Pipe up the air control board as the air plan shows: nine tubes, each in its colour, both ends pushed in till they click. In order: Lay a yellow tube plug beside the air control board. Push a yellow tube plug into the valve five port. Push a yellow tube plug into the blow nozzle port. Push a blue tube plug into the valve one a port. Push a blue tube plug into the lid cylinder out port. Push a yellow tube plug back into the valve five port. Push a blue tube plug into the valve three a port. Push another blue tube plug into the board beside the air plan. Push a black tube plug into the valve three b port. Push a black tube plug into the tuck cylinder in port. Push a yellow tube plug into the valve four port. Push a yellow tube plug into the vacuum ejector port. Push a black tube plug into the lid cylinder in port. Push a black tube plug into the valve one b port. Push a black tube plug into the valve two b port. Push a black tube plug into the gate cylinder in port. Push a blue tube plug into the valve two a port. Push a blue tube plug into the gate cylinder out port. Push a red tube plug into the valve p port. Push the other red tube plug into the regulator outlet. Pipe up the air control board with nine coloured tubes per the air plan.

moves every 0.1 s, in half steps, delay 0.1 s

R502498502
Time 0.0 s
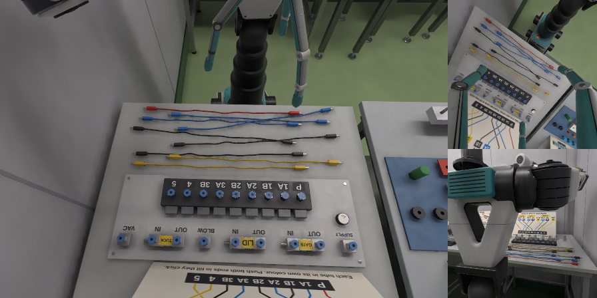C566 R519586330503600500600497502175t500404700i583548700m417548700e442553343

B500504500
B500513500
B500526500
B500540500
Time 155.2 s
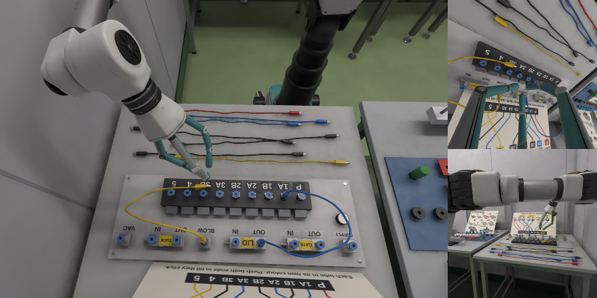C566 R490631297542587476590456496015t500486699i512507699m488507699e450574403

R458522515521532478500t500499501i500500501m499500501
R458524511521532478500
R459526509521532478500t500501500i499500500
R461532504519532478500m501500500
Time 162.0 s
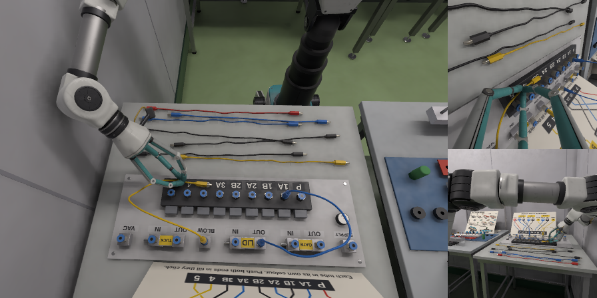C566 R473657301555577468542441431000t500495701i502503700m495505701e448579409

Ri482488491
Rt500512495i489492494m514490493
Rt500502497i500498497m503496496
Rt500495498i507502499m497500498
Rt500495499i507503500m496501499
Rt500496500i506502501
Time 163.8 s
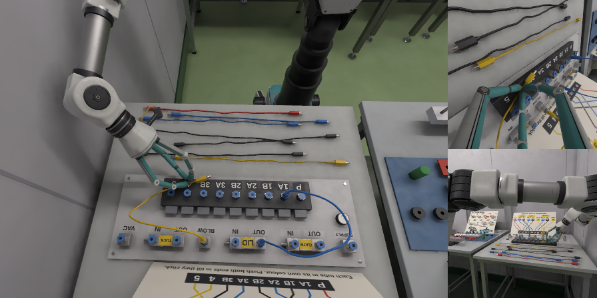C566 R477657300555576466536442427008t500490699i509505699m491506699e448579411

R516498502
R512496501500504498500
hold
R504496502
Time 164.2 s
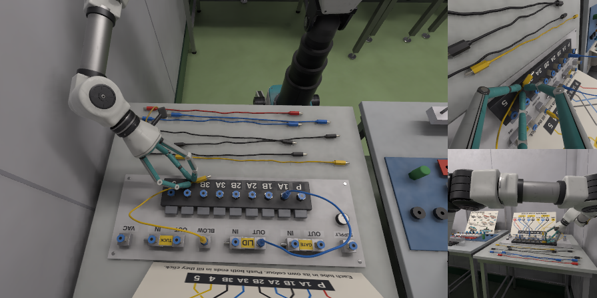C566 R479657300555576465533442425008t500490699i509505699m491506699e448579411

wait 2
Rt500499500
R502494500
R502494498
R502492498504502502500
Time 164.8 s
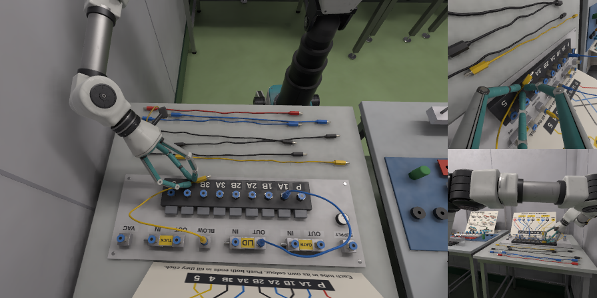C566 R479657300555576465532442425009t500489699i509505699m491506699e448579411

R504494498506502505500
R504494496511504507500
R504494496515506508500
R504496496517506510500
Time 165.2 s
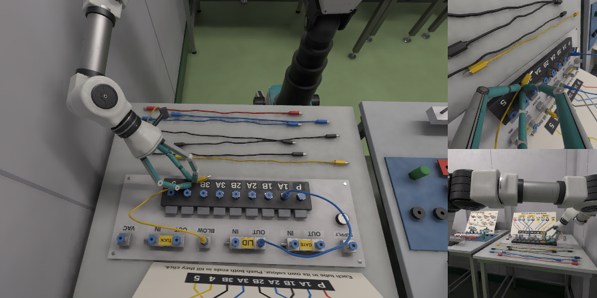C566 R479657300552579468532447422009t500489699i509505699m491506699e449579409

R504496498517508510500
R504496498517506510500
R504496500515506508500
R504498500
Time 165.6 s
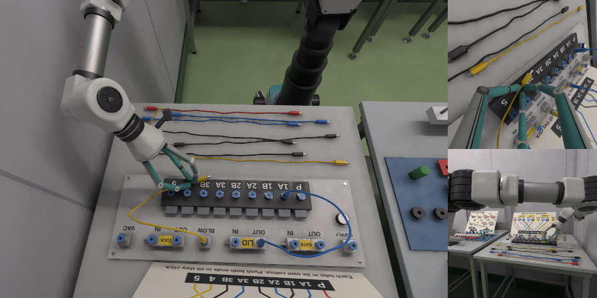C566 R479657299547585474532457416009t500489699i509505699m491506699e450579405

R504502502506502505500
R502502502
hold
R502500500
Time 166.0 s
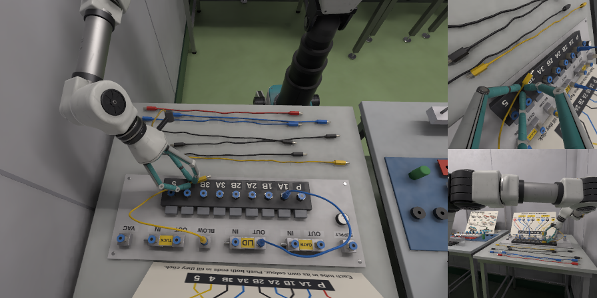C566 R479658299545586476532459414009t500489699i509505699m491506699e450579404

hold
R502498502
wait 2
Rt500500501i500500501
Rt500501501i499499501m502499500
